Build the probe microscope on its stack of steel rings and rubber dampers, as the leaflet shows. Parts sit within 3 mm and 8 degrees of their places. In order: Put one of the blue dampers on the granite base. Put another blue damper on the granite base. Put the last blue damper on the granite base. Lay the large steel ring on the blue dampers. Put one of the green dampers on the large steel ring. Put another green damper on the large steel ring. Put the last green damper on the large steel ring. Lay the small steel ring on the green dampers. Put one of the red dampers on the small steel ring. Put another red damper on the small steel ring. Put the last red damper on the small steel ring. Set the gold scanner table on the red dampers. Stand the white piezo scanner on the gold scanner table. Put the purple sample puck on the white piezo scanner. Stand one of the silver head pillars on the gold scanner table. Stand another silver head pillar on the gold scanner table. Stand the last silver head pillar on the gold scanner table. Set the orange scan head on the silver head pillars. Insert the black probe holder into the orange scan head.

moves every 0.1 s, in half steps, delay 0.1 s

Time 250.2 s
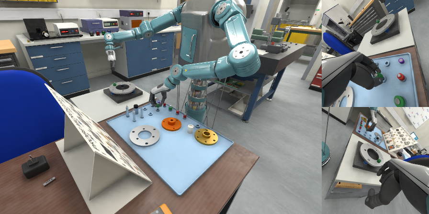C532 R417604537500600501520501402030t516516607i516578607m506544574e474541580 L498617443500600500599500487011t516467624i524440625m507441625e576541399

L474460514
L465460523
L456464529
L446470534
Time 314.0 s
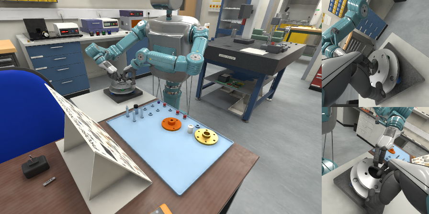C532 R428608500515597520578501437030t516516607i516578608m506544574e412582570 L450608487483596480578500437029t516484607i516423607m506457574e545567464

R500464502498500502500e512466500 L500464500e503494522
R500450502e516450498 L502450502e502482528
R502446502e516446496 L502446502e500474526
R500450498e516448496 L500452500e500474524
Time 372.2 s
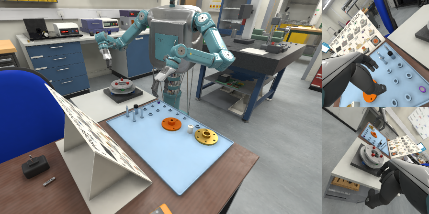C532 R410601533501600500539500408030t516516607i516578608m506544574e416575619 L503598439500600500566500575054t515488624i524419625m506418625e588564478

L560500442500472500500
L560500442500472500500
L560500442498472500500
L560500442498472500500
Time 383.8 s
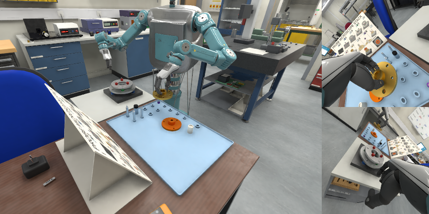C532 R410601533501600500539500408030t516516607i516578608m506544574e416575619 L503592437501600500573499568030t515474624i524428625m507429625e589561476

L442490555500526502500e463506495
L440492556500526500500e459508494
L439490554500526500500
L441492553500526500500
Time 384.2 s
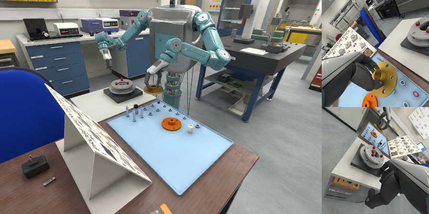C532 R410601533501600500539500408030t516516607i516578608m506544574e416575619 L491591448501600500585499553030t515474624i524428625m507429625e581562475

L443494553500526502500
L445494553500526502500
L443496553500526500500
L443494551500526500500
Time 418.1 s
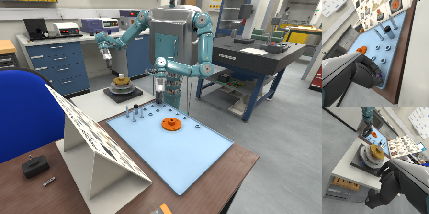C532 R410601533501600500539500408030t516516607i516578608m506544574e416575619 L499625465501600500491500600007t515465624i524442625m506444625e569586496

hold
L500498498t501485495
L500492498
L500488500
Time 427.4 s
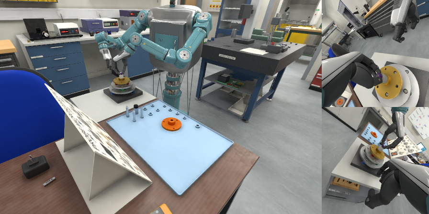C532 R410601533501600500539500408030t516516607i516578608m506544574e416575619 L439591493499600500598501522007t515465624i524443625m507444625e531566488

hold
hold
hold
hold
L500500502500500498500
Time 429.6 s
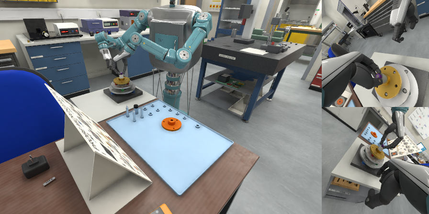C532 R410601533501600500539500408030t516516607i516578608m506544574e416575619 L439591494500600499598500522011t514468625i524442625m506442625e531566488

Lt501506499m500488500
Lt501503500i500494500m500488500
Lm500495500
L500500500m500501500
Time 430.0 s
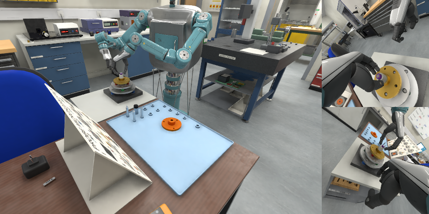C532 R410601533501600500539500408030t516516607i516578608m506544574e416575619 L439592494500600499598500522029t515475624i524432625m507430625e531566488

Lm500503500
Lm500503500
hold
hold
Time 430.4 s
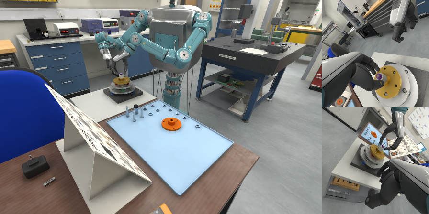C532 R410601533501600500539500408030t516516607i516578608m506544574e416575619 L439592494500600499598500522027t515474625i524432625m506432625e531566488

L500496500
L502490500
L500484500
L500484500
L500482500
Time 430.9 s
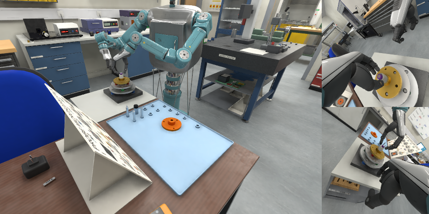C532 R410601533501600500539500408030t516516607i516578608m506544574e416575619 L440590494500600499598500522027t515474625i524432625m506432625e531566487

L501480496
L508482485
L516488469t500499500i500502501m500501501
L524492456500502500500t501496499i500501500m500501500
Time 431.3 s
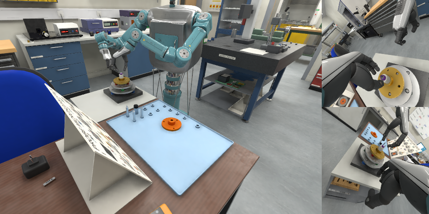C532 R410601533501600500539500408030t516516607i516578608m506544574e416575619 L440586492500600499598500522027t515474625i524432625m506432625e531564486

L528494447500504500500t500499500i500501500
L532500443500506500500m500501500
L531504439500508500500
L535510434500510500500t500501500
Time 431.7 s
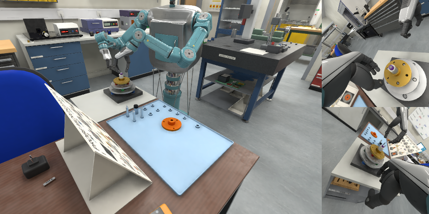C532 R410601533501600500539500408030t516516607i516578608m506544574e416575619 L446585482500600499598500520024t515472624i524433625m506433625e537563482

L540514429500510500500
L544518427502510500500
L544520427502510500500
L542524427500510498500
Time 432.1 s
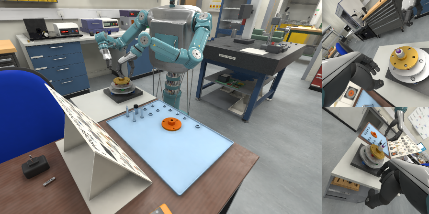C532 R410601533501600500539500408030t516516607i516578608m506544574e416575619 L454587467500600500599500512025t515473624i524433625m506433625e545563478

L540526427500510500500
L541524425500510500500
L543524425500510500500
L542524429498510500500
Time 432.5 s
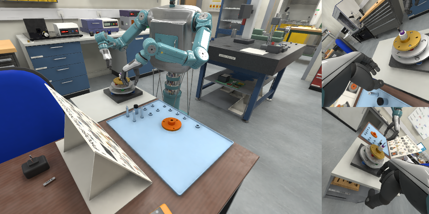C532 R410601533501600500538500408030t516516607i516578608m506544574e416575619 L462593452500600500600500505025t515473624i524433625m506433625e552561475

L540524431500510500500
L537524436500510500500
L536522440500508500500
L530524447
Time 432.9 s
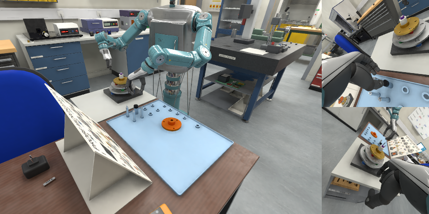C532 R410601533501600500538500408030t516516607i516578608m506544574e416575619 L471598437500600501600500497025t515473624i524433625m506433625e553559473

L525528452
L518532461
L514532472498500498500
L508522485
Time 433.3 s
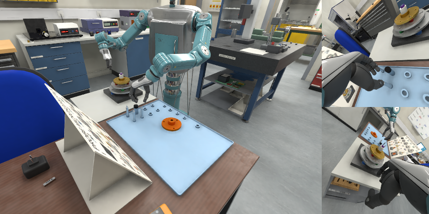C532 R410601533501600500538500408030t516516607i516578608m506544574e416575619 L476603427500600501600500495025t515473624i524433625m506433625e551557472

hold
hold
hold
hold
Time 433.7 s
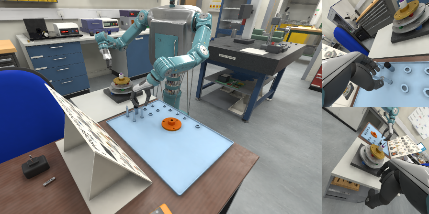C532 R410601533501600500539500408030t516516607i516578608m506544574e416575619 L477606425500600500600500495025t515473624i524433625m506433625e550556472

L500506500
L500512500
L500516502
L503520504
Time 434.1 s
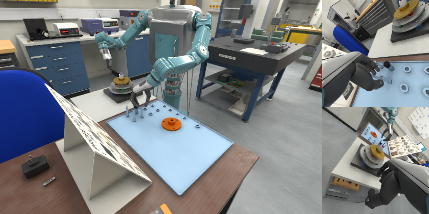C532 R410601533501600500539500408030t516516607i516578608m506544574e416575619 L477608425500600500600500495025t515473624i524433625m506433625e550557473

L502522502
L500524500
L500520500
L502516500
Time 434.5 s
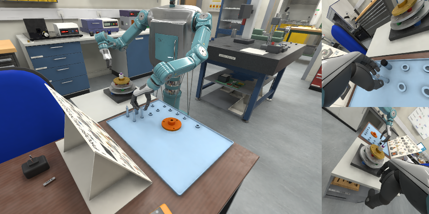C532 R410601533501600500539500408030t516516607i516578608m506544574e416575619 L478612426500600500600500495025t515473624i524433625m506433625e549558474

L500508500
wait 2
L500500500t500497500i500502500m500503500
Lt500495500i500505500m500505500
Lt500495500m500505500
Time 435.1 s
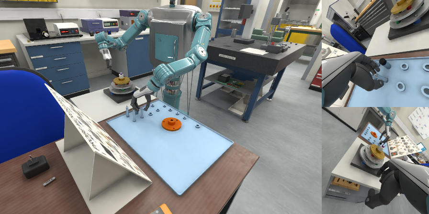C532 R410601533501600500539500408030t516516607i516578608m506544574e416575619 L478614426500600500600500495024t515473624i524433625m506434625e548558474

Lt500495500i500505500m500505500
Lt500496500i500505500m500505500
Lt500496500i500505500m500505500
Lt500496500i500505500m500506500
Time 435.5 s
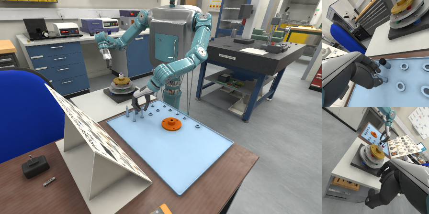C532 R410601533501600500539500408030t516516607i516578608m506544574e416575619 L478614426500600500600500495012t515467624i524439625m506440626e548558474

Lt500495500i500505500m500506500
Lt500500499i500505500m500501500
Li500506500m500500499
Lt500495498i499501499m500504498
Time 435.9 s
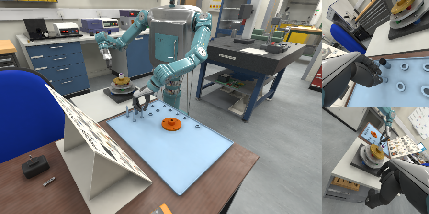C532 R410601533501600500539500408030t516516607i516578608m506544574e416575619 L478614426500600500600500495005t515465625i524445626m507444627e549558474

Lt501489498i499502499m500506498
Lt501487497i499501498m499507497
Li499503498
L500498500t500490497i499504498m499507497
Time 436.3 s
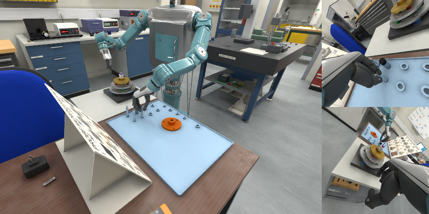C532 R410601533501600500539500408030t516516607i516578608m506544574e416575619 L478614426500600500600500495003t515464624i524445626m507444626e549558474

L500494500
L500488500
L500484500
L498480500
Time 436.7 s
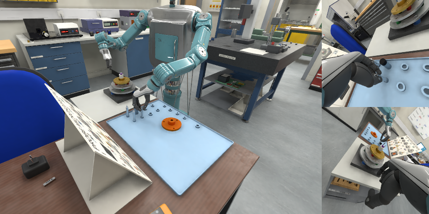C532 R410601533501600500539500408030t516516607i516578608m506544574e416575619 L478613426500600500600500495003t516463624i524445625m506445626e549558474

L498476500
L500470500
L500464502
L497458505
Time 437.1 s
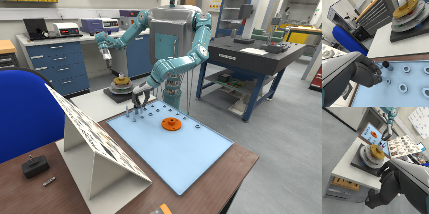C532 R410601533501600500539500408030t516516607i516578608m506544574e416575619 L478608426500600500600500495003t516463624i524445625m506445626e550557473

L493452509
L492446511
L488440516e510482488
L481440523500498502500e507482491
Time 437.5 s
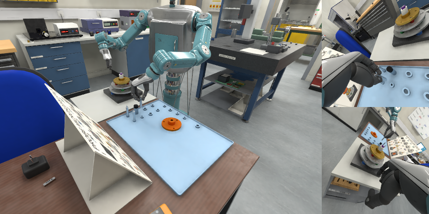C532 R410601533501600500539500408030t516516607i516578608m506544574e416575619 L476598427500600500600499495003t516463624i524445625m506445626e552555471

L474446532e499488496
L466454542502498500500
L455468553502498500500
L448480560500498500500
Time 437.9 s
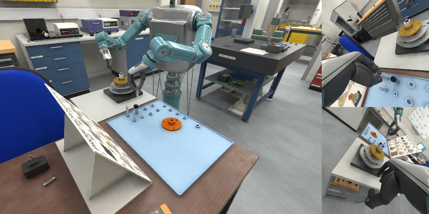C532 R410601533501600500539500408030t516516607i516578608m506544574e416575619 L471587434500600500600500497003t516463624i524445625m506445626e552553470

L443488565500498500500
L441492567500496500500
L439494568
L439496568500498502500t499490497i499505499m500507497
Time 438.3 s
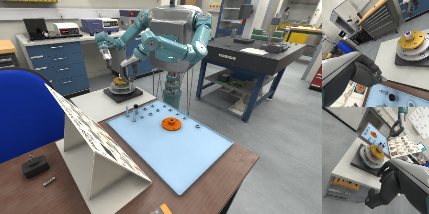C532 R410601533501600500539500408030t516516607i516578608m506544574e416575619 L460583447500600500600500499003t516463624i524445625m506445626e546554473

L441496567500498502500
L443496567500498500500
L445496565500498500500t498491497i499503498
L447496565500496500500m499506497
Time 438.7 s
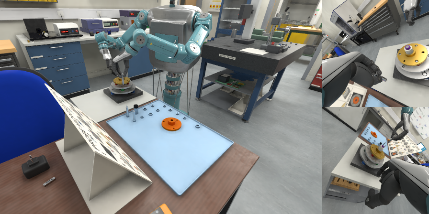C532 R410601533501600500539500408030t516516607i516578608m506544574e416575619 L447583461500600500600500500002t516463624i524446625m507445626e538555477

L449500566
L453500566500498500500t499491497i499503499
L457500563500498502500
L463502560500498502500
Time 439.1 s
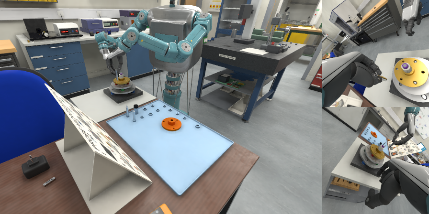C532 R410601533501600500539500408030t516516607i516578608m506544574e416575619 L437582475500600500600500503002t515463624i524446625m506445626e529555482

L469506561500498500500e475500520
L479508560500498500500
L486510555
L495516549
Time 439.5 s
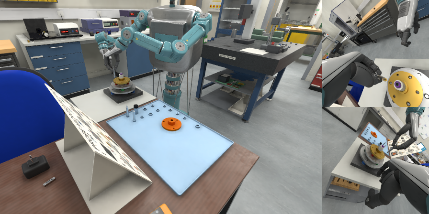C532 R410601533501600500539500408030t516516607i516578608m506544574e416575619 L430583488500600500600500504002t515463624i524446625m506445626e523555486

L502522542
L506518529
hold
hold
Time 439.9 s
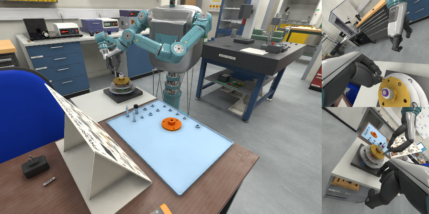C532 R410601533501600500539500408030t516516607i516578608m506544574e416575619 L430587497499600500600501504002t515463624i524446625m506445626e523559489

hold
hold
L498502500498500500500
L498504500496500501500
L498506502496500501500
